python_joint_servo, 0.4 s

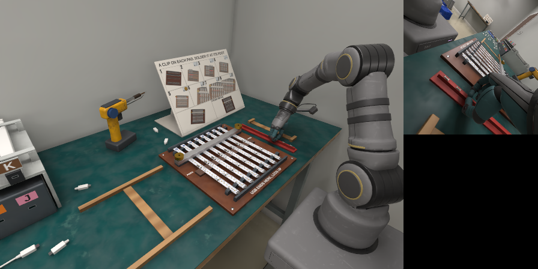R joints 32 24 -10 100 33 83 -140, 369 -163 1, 0 0 -100, 8 100 0, 0, tips 15 32 90, 16 46 91, 5 36 60. Torso joints 378. Base. Camera 58 531 450, 62 -59 -52, -68 -73 2
arm.servo_j([0.562, 0.420, -0.178, 1.749, 0.574, 1.443, -2.441])
arm.gripper.move(0.000)
arm.move_thumb(0.015, 0.032, 0.090)
arm.move_index(0.016, 0.046, 0.091)
arm.move_middle(0.005, 0.036, 0.060)
torso.move(0.378)
base.move(0.000, 0.000, 0.000)

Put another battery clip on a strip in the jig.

arm.servo_j([0.555, 0.387, -0.177, 1.734, 0.568, 1.480, -2.408])
arm.move_thumb(0.016, 0.036, 0.089)
arm.move_index(0.016, 0.042, 0.090)
arm.move_middle(0.005, 0.036, 0.056)
